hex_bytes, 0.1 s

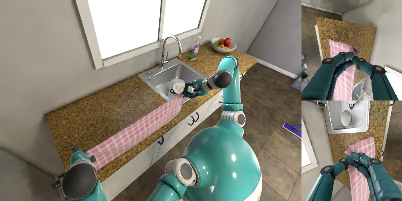R 230 546 567, -40 79 47, 50 62 -61, 0, tips 0 -6 146, 12 4 146, -12 3 147. L -232 544 187, -38 79 48, -50 -62 61, 0, tips 0 9 144, 12 -3 146, -12 -2 146. Camera 1722, 4 74 67, 100 -5 0

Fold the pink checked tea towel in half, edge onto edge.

8017FF800800800800FFF8008008008008008008008008007FB82281B800800800FFF800800800800800800800800800
